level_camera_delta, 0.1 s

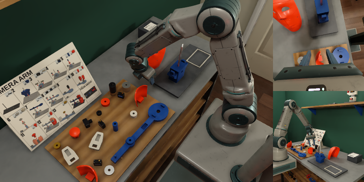R 51 805 720, 25 93 26, 70 1 -71, 52. Base. Camera 946, 0 78 63, 100 0 0

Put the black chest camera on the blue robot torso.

R450512470498505502500 B500500500
